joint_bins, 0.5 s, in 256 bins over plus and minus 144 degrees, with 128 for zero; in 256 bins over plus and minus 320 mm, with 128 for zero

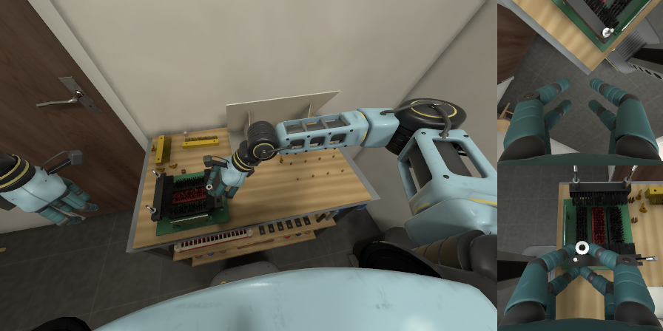R joints 86 40 -98 121 -92 47 -101, 371 34 163, 0 58 -81, 100 0 0, 12, tips 18 -11 130, 19 17 132, -19 6 129, -19 -7 129. L joints 64 92 -55 129 96 -97 79, 347 348 233, 0 0 -100, -76 -65 0, 27, tips 19 21 131, 19 -22 131, -19 -21 131, -19 21 131. Torso joints 680. Base. Head -11 54. Camera 124 -13 610, 57 -12 -81, -20 -98 0

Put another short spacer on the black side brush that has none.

128 130 128 130 127 128 128 0 128 128 128 128 127 128 128 128 128 128 128 128 128 128 128 128 128 128 128 61 128 128 128 128 128 128 128 128 128 128 128 128 128 128 128 128 128 128
